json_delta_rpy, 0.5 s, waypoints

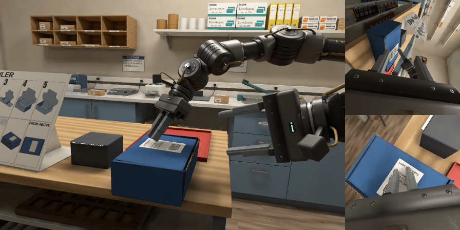R 795 -34 111, 43 41 -80, 69 -72 0, 17. L 600 135 183, 90 -31 -31, 29 -10 95, 60. Base. Camera 621 566 298, 20 -96 -20, -98 -21 4

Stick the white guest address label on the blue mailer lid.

{"right": {"position": {"x": -27.4, "y": 1.4, "z": -8.1}, "rotation": {"roll": 0.0, "pitch": 0.0, "yaw": 0.1}, "grip": 0.25}, "left": {"position": {"x": 0.1, "y": -0.2, "z": -0.2}}, "base": {"forward": -0.1, "left": 0.0, "turn_left": 0.0}}
